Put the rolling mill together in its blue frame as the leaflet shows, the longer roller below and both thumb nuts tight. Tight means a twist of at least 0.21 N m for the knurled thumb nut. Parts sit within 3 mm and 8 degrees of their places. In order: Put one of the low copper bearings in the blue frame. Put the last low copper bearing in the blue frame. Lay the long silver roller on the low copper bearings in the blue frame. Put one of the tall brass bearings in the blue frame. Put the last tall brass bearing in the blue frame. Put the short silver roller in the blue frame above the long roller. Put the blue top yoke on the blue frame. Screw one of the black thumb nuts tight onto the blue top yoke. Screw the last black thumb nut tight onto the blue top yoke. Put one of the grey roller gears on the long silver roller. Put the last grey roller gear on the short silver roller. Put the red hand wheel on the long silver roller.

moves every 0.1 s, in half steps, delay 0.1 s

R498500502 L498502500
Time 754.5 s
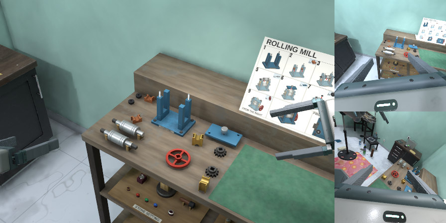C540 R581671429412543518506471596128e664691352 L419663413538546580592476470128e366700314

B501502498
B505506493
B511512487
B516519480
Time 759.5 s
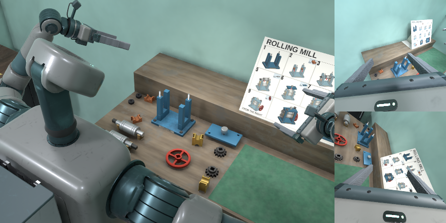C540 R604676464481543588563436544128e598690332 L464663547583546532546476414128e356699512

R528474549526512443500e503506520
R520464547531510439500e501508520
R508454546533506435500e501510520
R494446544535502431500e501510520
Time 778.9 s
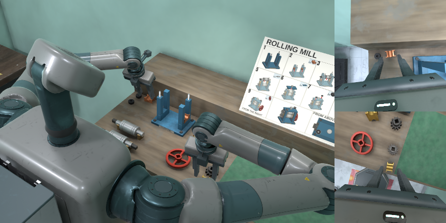C540 R539735444507598516591500458050e602675383 L485741567518593533588500453052e388681527

hold
L506522504
L510546510
L509558514
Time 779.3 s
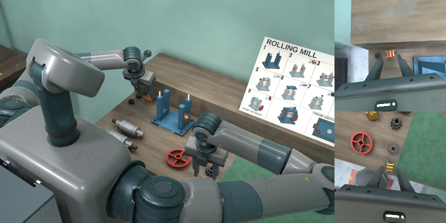C540 R539735444507598516591500458050e602675383 L485741567517593533589500454052e389681527

L505550514
L502532508
hold
hold
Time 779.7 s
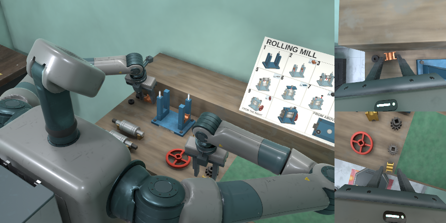C540 R539735444507598516591500458050e602675383 L486750570517593533589500454052e391685526

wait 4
L500498496
hold
hold
L500500498500500500460
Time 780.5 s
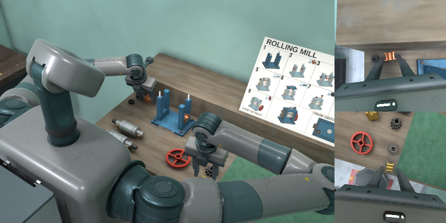C540 R539735444507598516591500458050e602675383 L486751570517593533589500454052e391686526

L500500498500500500460
L500500498500500500460
L500500498500500500490
L498490496500500500490
L496472492500500500490
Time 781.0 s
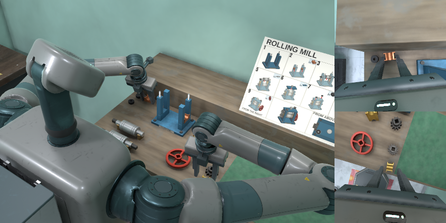C540 R539735444507598516591500458050e602675383 L487751570517593533589500454041e391686526

L494458490
L493454488
L492462490
hold
